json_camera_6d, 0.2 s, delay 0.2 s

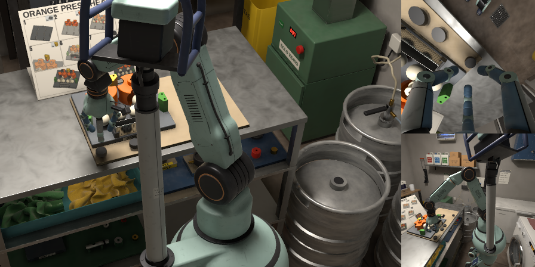R -298 -6 1932, -4 73 68, -80 38 -46, 42, tips 0 -29 147, 25 14 147, -26 14 146. Base. Camera 1444, 4 -73 -69
{"arm": {"position": [-0.298, -0.006, 1.932], "rotation": [0.592, 0.570, -0.570, -0.804, 0.381, -0.456], "gripper": 0.042, "thumb": [0.000, -0.029, 0.147], "index": [0.025, 0.014, 0.147], "middle": [-0.026, 0.014, 0.146]}, "base": [0.000, 0.000, 0.000]}

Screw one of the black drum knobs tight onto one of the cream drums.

{"arm": {"position": [-0.304, 0.024, 1.955], "rotation": [0.682, 0.525, -0.509, -0.730, 0.445, -0.519], "gripper": 0.042, "thumb": [0.000, -0.029, 0.146], "index": [0.025, 0.015, 0.147], "middle": [-0.026, 0.014, 0.146]}, "base": [0.000, 0.000, 0.000]}
